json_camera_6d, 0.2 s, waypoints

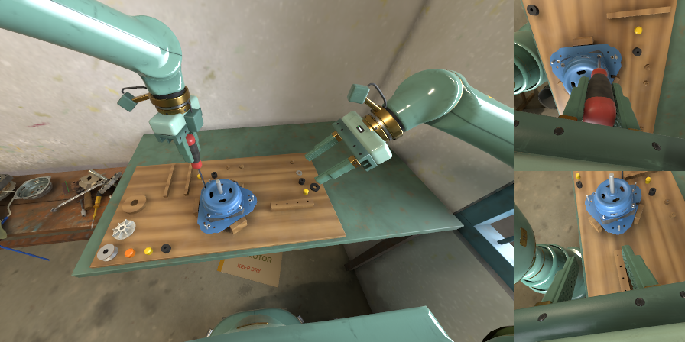R 131 -10 377, -70 53 47, -12 -75 66, 58. L -161 -46 426, 0 66 75, 20 -74 65, 29. Base. Camera 525, 0 -66 -75
{"right": {"position": [0.131, -0.010, 0.377], "rotation": [-0.701, -0.404, -0.588, -0.121, -0.745, 0.656], "gripper": 0.058}, "left": {"position": [-0.161, -0.046, 0.426], "rotation": [-0.980, -0.151, 0.133, 0.201, -0.736, 0.646], "gripper": 0.029}, "base": [0.000, 0.000, 0.000]}

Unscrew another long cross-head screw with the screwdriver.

{"right": {"position": [0.131, -0.011, 0.379], "rotation": [-0.701, -0.404, -0.588, -0.120, -0.746, 0.656], "gripper": 0.058}, "left": {"position": [-0.160, -0.048, 0.424], "rotation": [-0.963, -0.203, 0.177, 0.269, -0.723, 0.636], "gripper": 0.000}, "base": [0.000, 0.000, 0.000]}
